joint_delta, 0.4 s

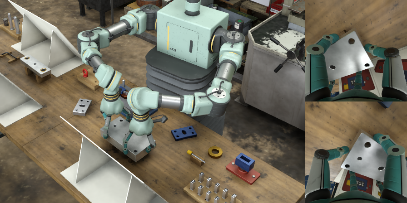R joints 92 14 -91 79 -123 110 128, 556 -39 64, -1 0 -100, 16 99 0, 86, tips 0 -28 144, 59 18 148, -60 19 148. L joints 85 22 -77 77 -141 124 92, 580 123 62, -1 1 -100, 16 99 1, 90, tips 0 32 145, 56 -20 147, -63 -24 148. Torso joints 323. Camera 1532 830 1243, -64 -44 -63, -57 82 1

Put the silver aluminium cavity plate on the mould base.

R521509506517508516500486t500500500i453489493m547489494 L523504501512508520500485t500496499i451510490m550514495
